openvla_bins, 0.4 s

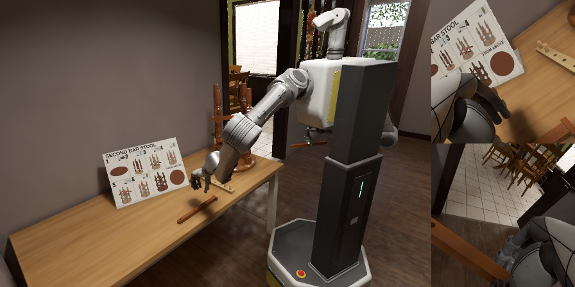R 642 -3 1714, 4 92 39, -20 -37 91, 14, tips 16 33 134, 25 63 135, 7 64 135, -11 64 131. L -67 227 1267, 1 90 43, 72 29 -63, 34, tips 15 -26 134, 25 -76 135, 6 -76 135, -11 -77 132. Base. Camera 1411, -4 -92 -39

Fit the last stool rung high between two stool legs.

128 128 128 128 128 128 0 127 128 128 128 128 128 128 128 128 128 128 128 115 163 122 122 129 123 91 128 128 128 128 128 128 128 128 128 128 128 128 128 128 128
